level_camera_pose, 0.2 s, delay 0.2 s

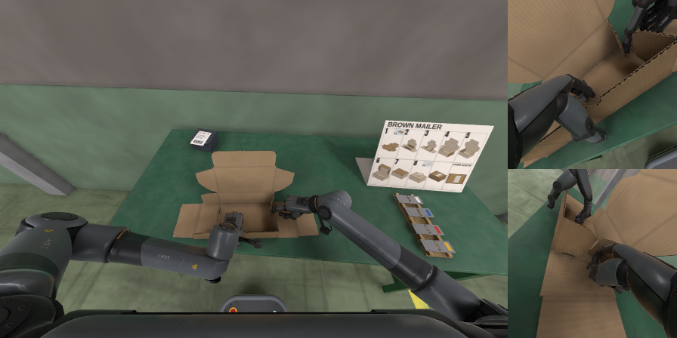R 140 656 317, -13 99 6, -89 -14 42, 0, tips 36 77 95, 29 109 120, 6 40 65, -13 38 60. L -62 646 245, 0 100 -5, 0 -5 -100, 70, tips 16 -3 123, 28 -90 125, 6 -90 124, -16 -90 121. Base. Head 0 49. Camera 666, 0 75 66, 100 0 0
R535664329487599506411486542000t500500500i500500500m500500500r500500500 L484661311500600495500495400070t500500500i500500500m500500500r500500500 B500500500 E500500

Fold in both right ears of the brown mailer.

R530664330488599506412486546000t501499500i500501500 L483664310500600490501490400067i500501500m500507501 E499500
